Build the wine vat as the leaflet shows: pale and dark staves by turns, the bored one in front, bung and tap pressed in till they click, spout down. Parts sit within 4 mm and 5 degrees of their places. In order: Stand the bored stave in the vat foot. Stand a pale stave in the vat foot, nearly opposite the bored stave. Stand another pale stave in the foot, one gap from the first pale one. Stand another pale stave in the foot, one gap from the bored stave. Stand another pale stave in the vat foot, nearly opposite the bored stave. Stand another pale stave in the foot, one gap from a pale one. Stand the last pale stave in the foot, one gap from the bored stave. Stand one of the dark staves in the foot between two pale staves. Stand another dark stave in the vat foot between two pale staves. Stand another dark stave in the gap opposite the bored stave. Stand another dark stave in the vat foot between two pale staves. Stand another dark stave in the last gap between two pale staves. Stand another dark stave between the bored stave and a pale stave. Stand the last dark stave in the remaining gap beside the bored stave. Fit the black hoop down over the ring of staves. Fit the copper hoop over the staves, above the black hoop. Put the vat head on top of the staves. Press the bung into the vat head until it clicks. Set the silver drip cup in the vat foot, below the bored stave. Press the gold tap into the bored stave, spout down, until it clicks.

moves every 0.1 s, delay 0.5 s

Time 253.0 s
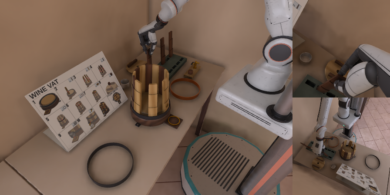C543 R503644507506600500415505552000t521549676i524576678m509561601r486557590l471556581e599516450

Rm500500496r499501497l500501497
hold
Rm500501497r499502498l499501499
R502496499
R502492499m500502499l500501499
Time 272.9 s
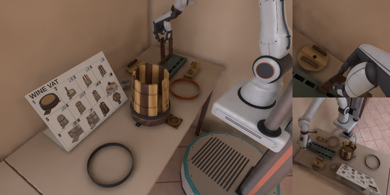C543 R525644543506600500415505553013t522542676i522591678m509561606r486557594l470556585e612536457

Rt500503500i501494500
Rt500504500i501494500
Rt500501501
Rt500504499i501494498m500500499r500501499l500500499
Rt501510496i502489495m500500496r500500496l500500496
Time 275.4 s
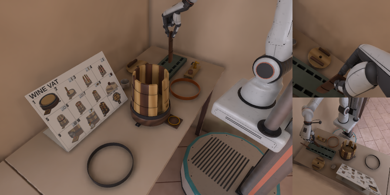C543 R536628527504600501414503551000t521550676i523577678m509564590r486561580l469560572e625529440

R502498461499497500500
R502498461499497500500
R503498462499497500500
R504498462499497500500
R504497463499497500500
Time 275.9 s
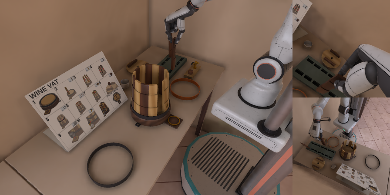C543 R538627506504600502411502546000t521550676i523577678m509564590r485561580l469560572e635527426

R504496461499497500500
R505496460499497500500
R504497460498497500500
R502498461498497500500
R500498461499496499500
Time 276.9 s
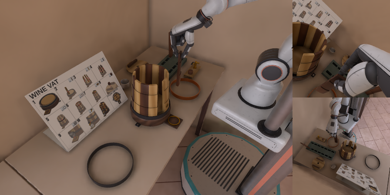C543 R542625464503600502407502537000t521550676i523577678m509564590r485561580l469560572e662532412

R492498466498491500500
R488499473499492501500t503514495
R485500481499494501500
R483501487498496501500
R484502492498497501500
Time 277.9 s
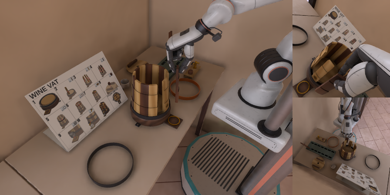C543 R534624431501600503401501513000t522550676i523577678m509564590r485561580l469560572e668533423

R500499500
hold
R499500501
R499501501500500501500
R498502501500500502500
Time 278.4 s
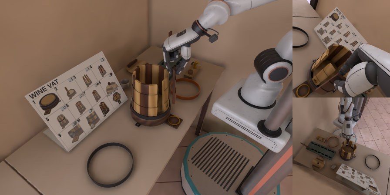C543 R531624430501600503401500512000t522550676i523577678m509564590r485561580l469560572e664532424

R497503501500500502500
R496503501500500502500
R496502500
R497501500
R497501501501500501500
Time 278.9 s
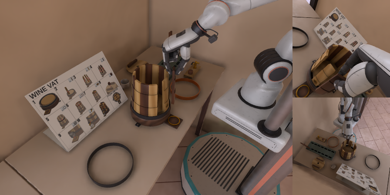C543 R530625430500600503401499512000t522550676i523577678m509564590r485561580l469560572e664532424

hold
hold
hold
hold
hold
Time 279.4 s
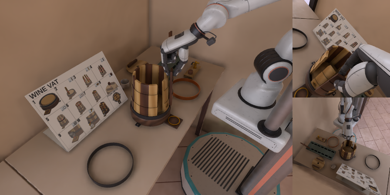C543 R528626430498600503401497512000t522550676i523577678m509564590r485561580l469560572e662531424

R501499501
hold
hold
hold
R499500501
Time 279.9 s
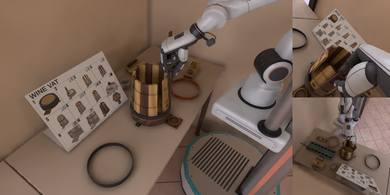C543 R528626430497600504401496512000t522550676i523577678m509564590r485561580l469560572e662531424

R498502502
R497502502500499500500
R496502502
R496502501
R498504501
R500505501
R501506501
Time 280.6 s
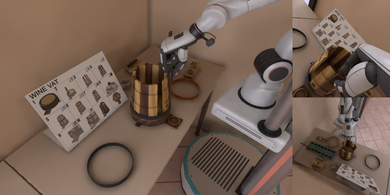C543 R527627430497600504401497512000t522550676i523577678m509564590r485561580l469560572e661531424

R500505500
R500504500
R500504501
R500505501
R500505501
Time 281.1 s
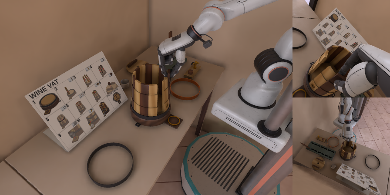C543 R525629431497600504401497511000t522550676i523577678m509564590r485561580l469560572e658530424

R501505501
R501504501499500499500
R501504500
R500503501
R501503501
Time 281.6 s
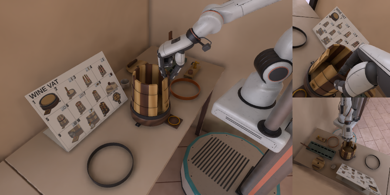C543 R525632431497600504401497511000t522550676i523577678m509564590r485561580l469560572e657530424

R501499501
hold
hold
hold
hold
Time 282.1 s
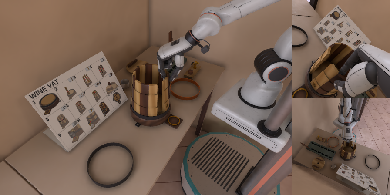C543 R525634431498600503401498511000t522550676i523577678m509564590r485561580l469560572e655529424

hold
Rt502513496i502487495
R501500500t501506498i501494498
Rt500499500i500501500
hold
Rt500499500i500502500
Rt500498500
Rt500497500i499503500
Rt500491500i498514499m500501504r500500504l500500503
Ri498512500m500498509r500499506l501497507
Rt500496501i499509500m500499506r501495507l502495506
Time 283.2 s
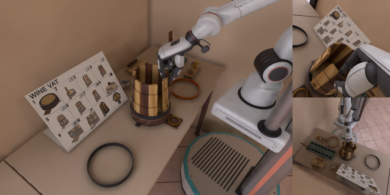C543 R525634431498600503401498511002t522548676i523579678m509564590r485561580l469560572e655529424

Rm499498509r500497507l501497506
R501497501t500499501i500504500m499499507r500501505l500501504
R502493501m499499507r500501505l500501504
R502489501
R501487500
R500484500r500499501l501499501
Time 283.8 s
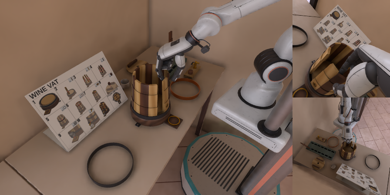C543 R525634431498600503401498511016t521539676i521591678m509563597r486559586l469556578e655529424

R500482500r500499501
R500483501
R500486501m500501501
R500489501
R500492500
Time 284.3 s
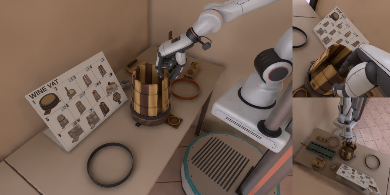C543 R525630431498600503401497511018t521538677i522595678m509561605r486558593l470556583e657530424

R500495500
hold
hold
R501500502
R501500506
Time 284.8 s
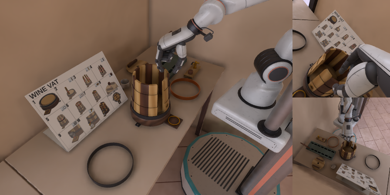C543 R525622431498600503401497511019t521538677i522596678m509562605r486557594l470555584e660531424

R502500510500501500500t500499500
R503500518
R504500524500502499500
R505500532500503499500
R504500536500504499500i499501500
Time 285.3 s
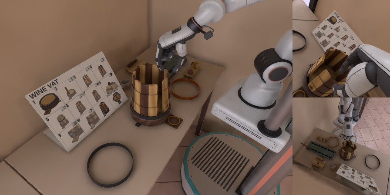C543 R525621431498600503401498511019t521538677i522596678m509562605r486557594l470555584e660531424

R504499538500504499500
R504497538501504499500
R505495538501504499500t500499500
R505495540501504499500
R505496540501503499500
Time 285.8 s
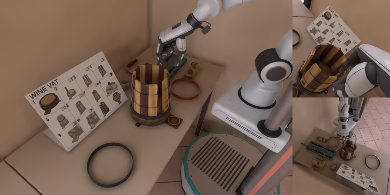C543 R527622443499600502401499515020t521537677i522596678m509562605r486557594l470555584e659530421

R505497539501503498500
R505497539501504499500
R505497538500504499500t500499500
R505497538501504499500
R506498538501504499500
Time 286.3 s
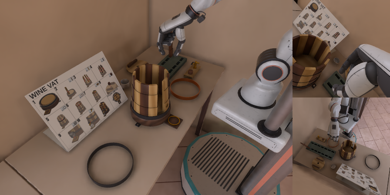C543 R529620465501600502402500522021t521537677i521597678m509562606r486557594l470555584e653529418

R506500538501503499500
R505502538501503499500
R505502539501504499500
R505501539501504500500
R505501538501504500500
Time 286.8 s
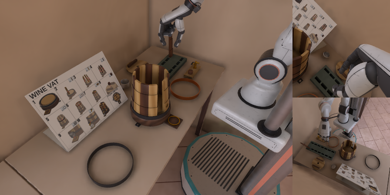C543 R531619486503600501404502528022t521536677i521597678m509562606r486557594l470555584e643528420

R506502536501504500500
R506502536501503500500
R506501537501503500500
R505501538501504499500
R504501537501504499500
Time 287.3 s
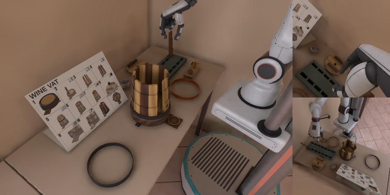C543 R534619507504600500406503534022t521536677i521597678m509562606r486557594l470555584e634527427

R503501537501504500500
R503501537501504500500
R504500536501504500500
R504500536501503500500
R504501537501503500500
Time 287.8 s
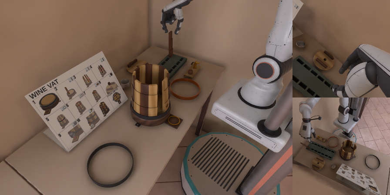C543 R536621527505600500409505541022t521536677i521597678m509562606r486557594l470555584e626528438

R504504537501504500500
R505506537501504500500
R505510534501503500500t500501500
R505520526501503500500
R505529516i500499500
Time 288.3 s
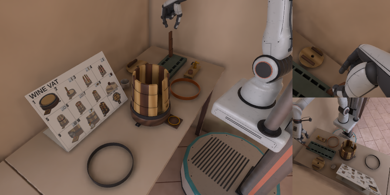C543 R538621548506600499411505546022t521536677i521597678m509562606r486557594l470555584e620532451

R504531507
R503528500t500501500
R502523497i500499500
R501518497
R501514498
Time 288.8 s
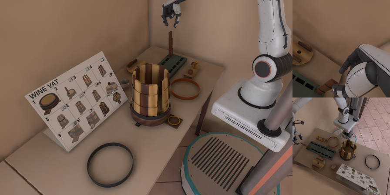C543 R540629566506600498414506551021t521537677i521597678m509562606r486557594l470555584e615539465

R502510498
R502504499
R501500499
hold
hold
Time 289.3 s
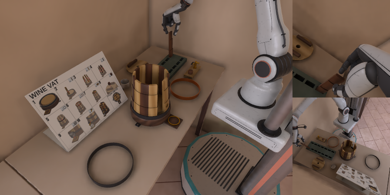C543 R541642566506600499414506552020t521538677i522596678m509562606r486557594l470555584e614541469

hold
hold
R500499498
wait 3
Rt500506500i500494500
hold
Rt500506500i500494500
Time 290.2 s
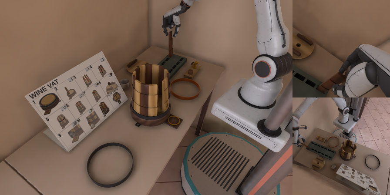C543 R541644566506600500415505552020t521538677i522596678m509562606r486557594l470555584e613541469

Rt500505500i500494500
Rt500505500i500494500
Rt500505500i500494500
Rt500505500i501494500
Rt500505500i501494500
Rt500506500i501493500
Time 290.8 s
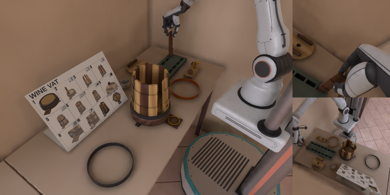C543 R541644566506600500415505552012t521543677i522591678m509562606r486557594l470555584e613541469

Rt500502499i500498499
Rt501507497i501493497m500500498r500500499l500500499
Rt501512495i502488495m500499495r500500496l500500497
Rt501516495i502484495l501500496
Rm500500495r500500496l501501496
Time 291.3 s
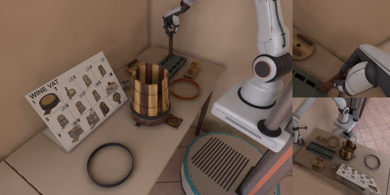C543 R541644566506600500415505552000t521551677i523582679m509562606r486557594l470555584e613541469

Rm500500495r500500496l501501496
Rt502515495r500500496l501501496
Rm500500496r500501496l500501497
Rm500500496r500501496l500501497
hold
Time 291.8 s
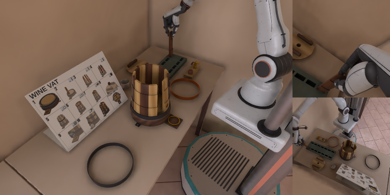C543 R541644566506600499415505552000t521552676i523579678m509562602r486557590l470555581e613541469

R501497500m500500496r500501496l500501497
R501493500
R500488500m500501496r499502498l500501498
R499483499
R501479497500501500500m500501498r499502499l500501499
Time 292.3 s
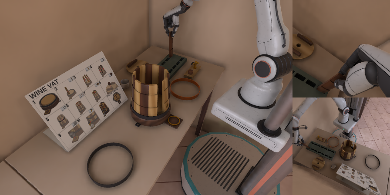C543 R541644566506600500415505552000t521552676i523579678m509562595r486558584l470557576e613541469

R506476495
R514476489500502500500
R523481482500503501500
R523487474500503501500
R517492468500502500500
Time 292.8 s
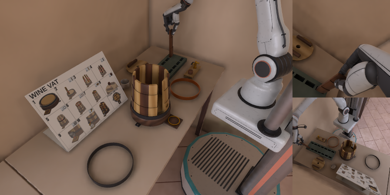C543 R541640566506600500415505552000t521552676i523579678m509563590r486559581l470559573e614540468

R508495464500502499500
R503496462500502499500
R500497460499502500500
R500498461499502500500
R500498461499502499500
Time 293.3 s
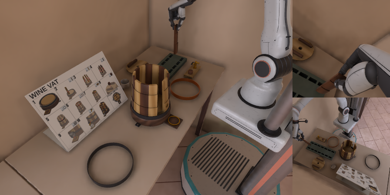C543 R549630559504600500417503555000t521552676i523579679m509564590r486560580l469559572e621534457

R500497461499502499500
R500496460500502500500
R499497459500502500500
R498498461499502500500
R498499461499502500500
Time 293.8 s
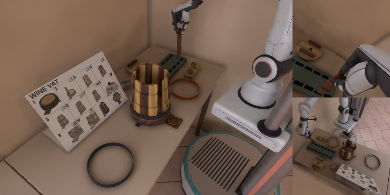C543 R551628539504600501419503559000t521552676i523579679m509564590r486560580l469559572e628528439

R498499462499502500500
R498498462499502500500
R498498463499502500500
R499497463499502500500
R499497462499502499500
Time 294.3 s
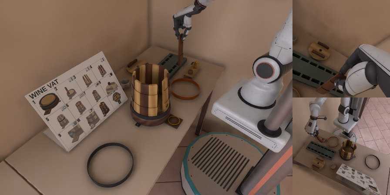C543 R550627517504600501422502563000t521552676i523579679m509564590r486560580l469559572e637527424

R498496461499502499500
R498496461499502500500
R499497461499502500500
R499498461498502500500
R498499461498502500500
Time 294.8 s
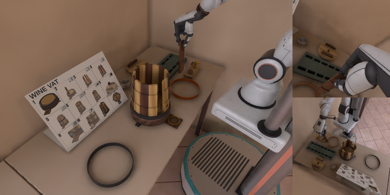C543 R549627497503600502425502566000t521552676i523579679m509564590r486560580l469559572e650529413

R497499460499502500500
R497498460499503500500
R495498460499503499500
R493497461498504499500
R491498463498504499500
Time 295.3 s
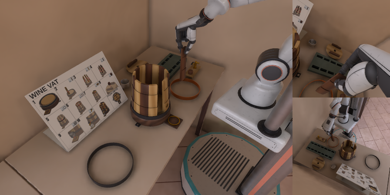C543 R548625476503600502428501570000t521552676i523579679m509564590r486560580l469559572e664533411

R490498463499504500500
R490498463499505500500
R491498464499505499500
R490499464499505499500
R488499463498505499500
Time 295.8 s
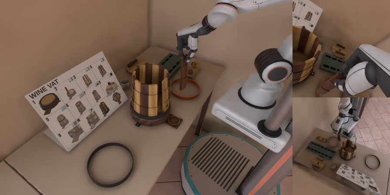C543 R546624454502600502433500574000t521552676i523579679m509564590r486560580l469559572e672535422

R486500464498505499500
R484501466499504499500t503514496i503485494r500501499
R481502467499504499500
R478502468498503499500
R477501474
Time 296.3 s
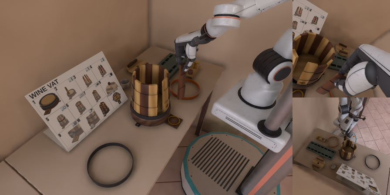C543 R541623435502600503441499581000t521552676i523579679m509564590r486560580l469559572e663532433

R477500481
R479500491499500500500
R481500500
R485500506
R490500507
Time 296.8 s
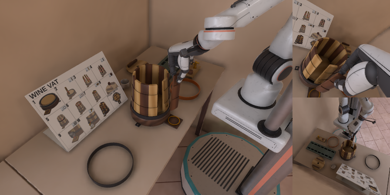C543 R531623416502600502448499585000t522552677i524579678m509564589r486561579l469559572e643528430

R494500505
hold
hold
hold
hold
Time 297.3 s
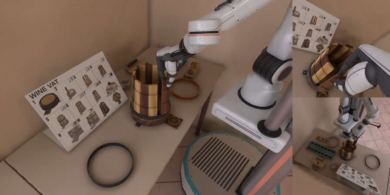C543 R520624412503600502448500585000t522552677i524579678m509564589r486561579l469559572e632527425

hold
R501499501
hold
hold
R501500501
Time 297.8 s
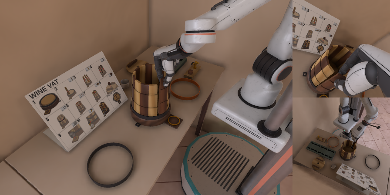C543 R518624413503600501448500585000t522552677i524579678m509564589r486561579l469559572e631527424

R501501502
R501502502500501500500
R500502502499502500500
R500503502499503500500
R500503503499503499500
R500503504
R499503504500501500500
R499503504
